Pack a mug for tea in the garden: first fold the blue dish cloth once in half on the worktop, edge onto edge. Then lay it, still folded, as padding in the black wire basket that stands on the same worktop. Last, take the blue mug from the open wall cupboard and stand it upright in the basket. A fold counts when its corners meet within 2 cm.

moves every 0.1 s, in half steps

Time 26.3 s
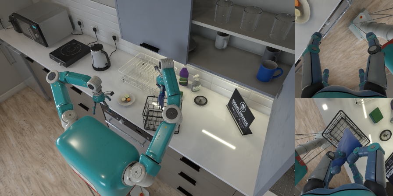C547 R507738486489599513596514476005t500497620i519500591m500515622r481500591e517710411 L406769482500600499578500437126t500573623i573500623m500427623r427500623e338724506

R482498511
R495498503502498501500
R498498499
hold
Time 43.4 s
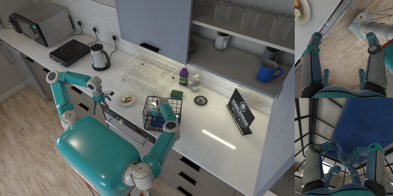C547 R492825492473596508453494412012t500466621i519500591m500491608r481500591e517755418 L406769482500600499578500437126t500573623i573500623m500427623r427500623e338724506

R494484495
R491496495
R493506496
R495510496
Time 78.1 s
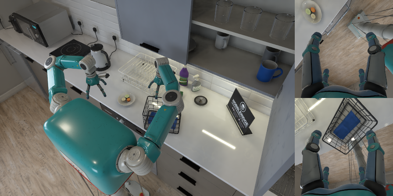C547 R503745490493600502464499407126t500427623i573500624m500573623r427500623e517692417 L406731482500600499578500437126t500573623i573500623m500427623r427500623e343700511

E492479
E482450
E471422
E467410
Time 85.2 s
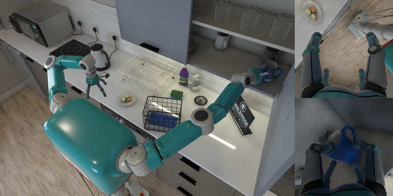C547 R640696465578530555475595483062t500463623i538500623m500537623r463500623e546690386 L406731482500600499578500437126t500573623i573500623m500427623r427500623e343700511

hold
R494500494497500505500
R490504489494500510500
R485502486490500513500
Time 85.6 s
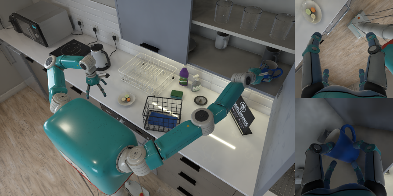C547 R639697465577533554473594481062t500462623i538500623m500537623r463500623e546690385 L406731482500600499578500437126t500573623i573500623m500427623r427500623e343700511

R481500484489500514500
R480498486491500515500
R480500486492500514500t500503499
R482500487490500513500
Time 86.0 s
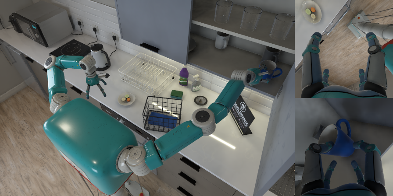C547 R635698462573545551463589474064t500460623i538500623m500537623r463500623e547687382 L406731482500600499578500437126t500573623i573500623m500427623r427500623e343700511

R485500486491500511500t500504499
R488498493496500507500t500503500
Rt500503500
R498496499
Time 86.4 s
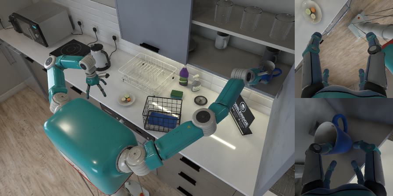C547 R633698460570551549458586471061t500463623i538500623m500537623r463500623e547686381 L406731482500600499578500437126t500573623i573500623m500427623r427500623e343700511

hold
Rt500501500
Ri496500500m500496500r504500500
Rt500500501i495500500m500495500
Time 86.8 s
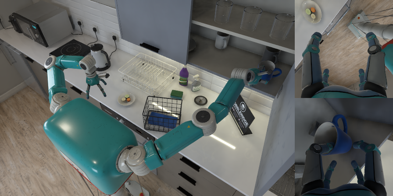C547 R633698460570551549458586471060t500463623i537500623m500537623r463500623e547685382 L406731482500600499578500437126t500573623i573500623m500427623r427500623e343700511

Ri495500500r504500500
Ri495500500m500495500r504500500
Rt500500499i495500500m500496500r504500500
Rt500501499i495500500m500496500r504500500
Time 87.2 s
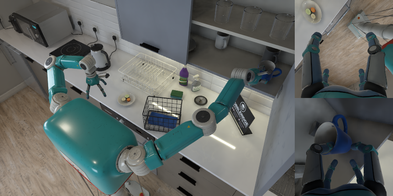C547 R633698460570551549458586471056t500462624i531500623m500531623r468500623e547685382 L406731482500600499578500437126t500573623i573500623m500427623r427500623e343700511

Ri495500500m500496500r504500500
Rt500501500i495500500m500496500r504500500
Ri495500500m500496500r504500500
Ri495500500m500496500r504500500
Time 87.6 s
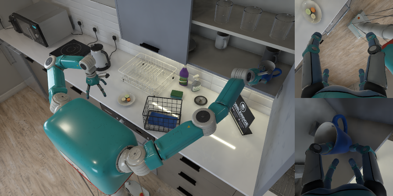C547 R633698460570551549458586471052t500462623i525500623m500527623r473500623e547685382 L406731482500600499578500437126t500573623i573500623m500427623r427500623e343700511

Ri495500500m500496500r504500500
Ri495500500m500496500r504500500
Ri495500500m500496500r504500500
Ri495500500m500496500r504500500
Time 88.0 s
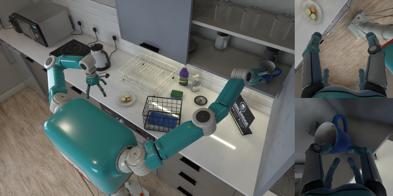C547 R633698460570551549458586471048t500462623i521500623m500523623r476500623e547685382 L406731482500600499578500437126t500573623i573500623m500427623r427500623e343700511

Ri495500500m500496500r504500500
Ri495500500m500496500r504500500
Ri495500500m500495500r504500500
Ri495500500m500495500r504500500
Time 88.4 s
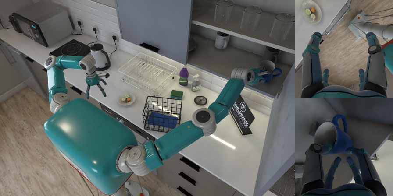C547 R633698460570551549458586471043t500462623i515500623m500518623r481500623e547685382 L406731482500600499578500437126t500573623i573500623m500427623r427500623e343700511

Ri494500500m500495500r504500500
Ri494500500m500495500r504500500
Ri494500500m500495500r504500500
Ri494500499m500495500r504500500
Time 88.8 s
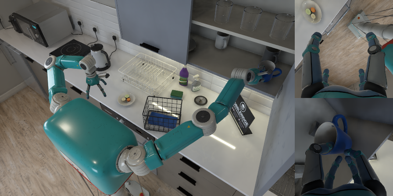C547 R633698460570551549458586471037t500462623i508500624m500512623r486500623e547685382 L406731482500600499578500437126t500573623i573500623m500427623r427500623e343700511

Ri494500499m500495500r505500500
Rm500495500r505500500
Rm500494500r505500500
Rm500493499r505500500
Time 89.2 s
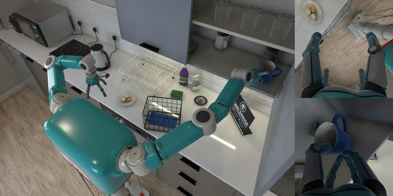C547 R633698460570551549458586471034t500462623i505500624m500509625r491500623e547685382 L406731482500600499578500437126t500573623i573500623m500427623r427500623e343700511

Rr505500500
Rr506500500
Rt500507498i488500493m500486492r510500494
Rt500517495i476500483m500474481r521500484
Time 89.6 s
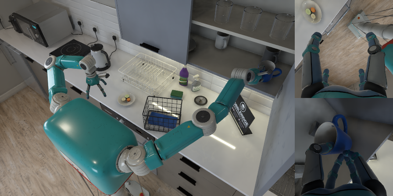C547 R633698460570551549458586471033t500462623i505500624m500509626r493500625e547685382 L406731482500600499578500437126t500573623i573500623m500427623r427500623e343700511

Rt500526490i467500470m500464468r531500471
Rt500523491i466500467m500463465r532500469
Rt500516493i463500468m500461467r534500469
Ri458500469m500455467
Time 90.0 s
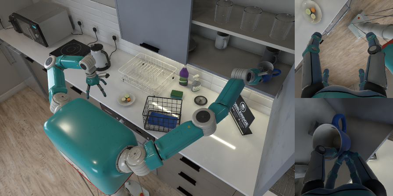C547 R633699460570552549458586470012t500481618i503500623m500506624r496500622e547686382 L406731482500600499578500437126t500573623i573500623m500427623r427500623e343700511

Ri458500468r535500469
Rt500512494i457500464m500453462r539500470
Ri456500461m500452459r541500470
Rt500512493i456500460m500452458r542500468
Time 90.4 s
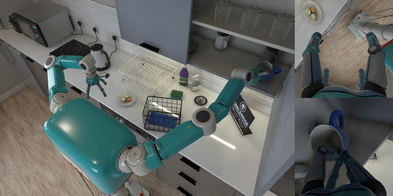C547 R633698460570552549457586470010t500484618i504500627m500506628r498500625e547686382 L406731482500600499578500437126t500573623i573500623m500427623r427500623e343700511

Rt500512493i454500459r542500465
Rt500512493r542500463
Rr542500462
R498492496
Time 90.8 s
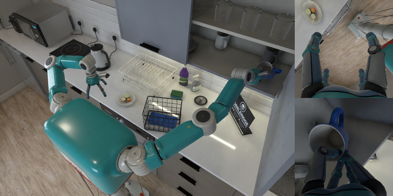C547 R633698460570552549457586470008t500485618i506500628m500507628r500500626e547686382 L406731482500600499578500437126t500573623i573500623m500427623r427500623e343700511

hold
R498492496
hold
hold
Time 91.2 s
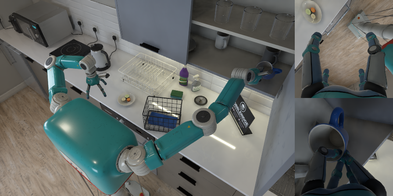C547 R633698460570552549457586470008t500485618i506500628m500506628r500500626e547685382 L406731482500600499578500437126t500573623i573500623m500427623r427500623e343700511

hold
R492482493500500500500
R484470488499500502500
R475466483498500503500
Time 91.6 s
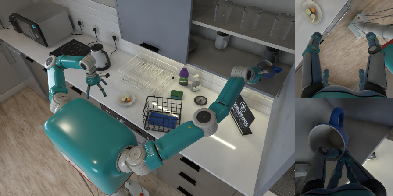C547 R631695459569553549456585470008t500485618i506500628m500506628r500500626e547684380 L406731482500600499578500437126t500573623i573500623m500427623r427500623e343700511

R469468477496500507500
R463472473492500509500
R457478470491500511500
R463482473493500512500
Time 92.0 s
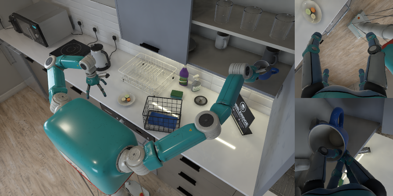C547 R624691454566560546451580465008t500485618i506500628m500506628r500500626e548679373 L406731482500600499578500437126t500573623i573500623m500427623r427500623e343700511

R471486478494500510500
R482490487
hold
hold
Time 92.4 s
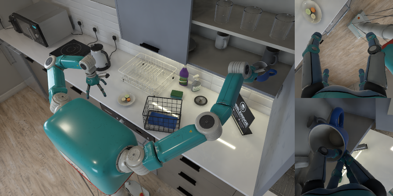C547 R620690451562565544447576463008t500485618i506500628m500506628r500500626e548677370 L406731482500600499578500437126t500573623i573500623m500427623r427500623e343700511

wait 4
R498496499
hold
hold
hold
R479492485498500503500
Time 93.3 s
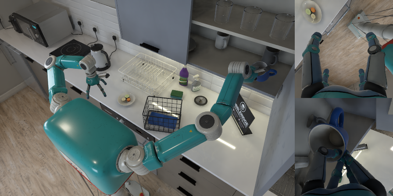C547 R621690451562565544447576463008t500485618i506500628m500506628r500500626e548677370 L406731482500600499578500437126t500573623i573500623m500427623r427500623e343700511

R459490471495500509500
R440486460492500514500
R426488456488502516500
R412496464486504520500
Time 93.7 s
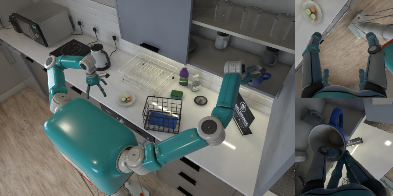C547 R609689444556573539440568459008t500485618i506500628m500506628r500500626e548674362 L406731482500600499578500437126t500573623i573500623m500427623r427500623e343700511

R403506472487508522500
R396514482487510522500e492480481
R397520490488512521500
R398528502489512519500
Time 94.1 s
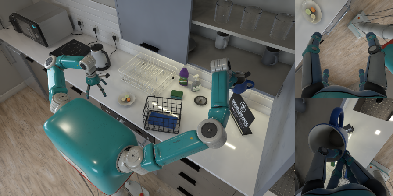C547 R588693440546585528427553457008t500485618i506500628m500506628r500500626e547670357 L406731482500600499578500437126t500573623i573500623m500427623r427500623e343700511

R403536514491514515500
R412546531495514513500
R420554541497514510500
R422558544498512508500
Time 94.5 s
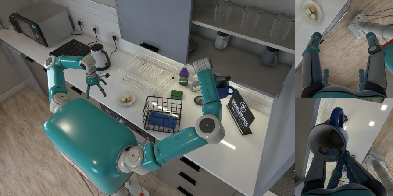C547 R569703445539590519418543463008t500485618i506500628m500506628r500500626e546670364 L406731482500600499578500437126t500573623i573500623m500427623r427500623e343700511

R424556545499512506500
R424556545499512506500
R426556546499514506500e485508561
R426556546499514506500
